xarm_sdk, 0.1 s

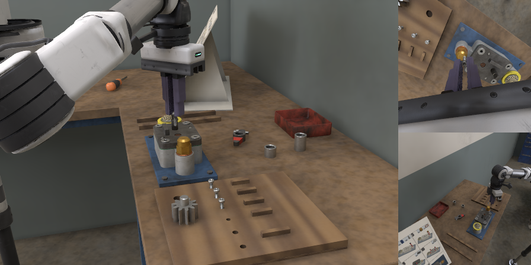R 526 -80 143, 0 1 -100, -67 74 1, 10. Base. Camera 400 -822 383, 21 91 -36, 97 -24 -3
arm.set_servo_cartesian([526.3, -79.8, 143.0, 179.5, 0.2, -137.6])
arm.set_gripper_position(75)
base.move(0.0, 0.0, 0.0)

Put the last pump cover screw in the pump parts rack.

arm.set_servo_cartesian([537.6, -124.1, 142.1, 180.0, -0.2, -145.3])
arm.set_gripper_position(0)
